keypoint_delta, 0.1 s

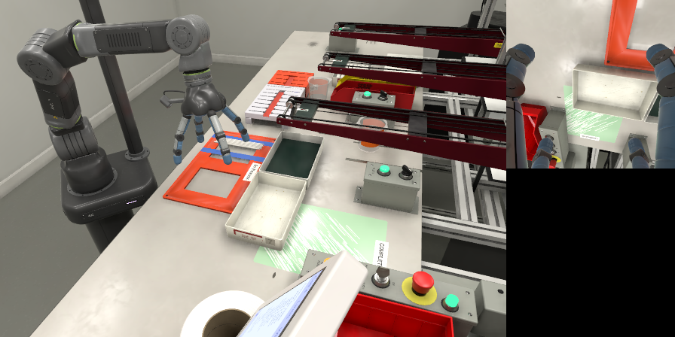R -122 465 690, 9 98 -20, 88 2 48, 150, tips 0 -86 147, 86 0 147, 0 86 147, -86 0 147. Camera 684, -4 61 79, 100 6 0

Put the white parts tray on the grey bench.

R498502491508512516511491510
